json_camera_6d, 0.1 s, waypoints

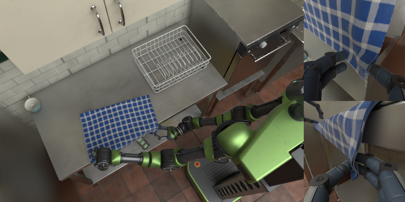R 14 202 1597, -100 -4 5, 6 -91 41, 0, tips 0 -6 146, 12 6 147, -12 5 147. L -325 319 1432, -48 -9 87, 30 92 26, 24, tips 0 21 145, 12 -20 147, -12 -20 146. Camera 2360, -3 -41 -91
{"right": {"position": [0.014, 0.202, 1.597], "rotation": [-0.025, -0.407, -0.913, 0.057, -0.912, 0.405], "gripper": 0.000, "thumb": [0.000, -0.006, 0.146], "index": [0.012, 0.006, 0.147], "middle": [-0.012, 0.005, 0.147]}, "left": {"position": [-0.325, 0.319, 1.432], "rotation": [0.822, -0.387, 0.418, 0.299, 0.918, 0.262], "gripper": 0.024, "thumb": [0.000, 0.021, 0.145], "index": [0.012, -0.020, 0.147], "middle": [-0.012, -0.020, 0.146]}}

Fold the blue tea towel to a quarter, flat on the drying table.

{"right": {"position": [0.014, 0.202, 1.597], "rotation": [-0.026, -0.407, -0.913, 0.057, -0.912, 0.405], "gripper": 0.001, "thumb": [0.000, 0.018, 0.133], "index": [0.012, -0.012, 0.139], "middle": [-0.012, -0.014, 0.138]}, "left": {"position": [-0.325, 0.318, 1.432], "rotation": [0.815, -0.401, 0.419, 0.312, 0.912, 0.265], "gripper": 0.025, "thumb": [0.000, 0.021, 0.145], "index": [0.012, -0.020, 0.147], "middle": [-0.012, -0.020, 0.146]}}
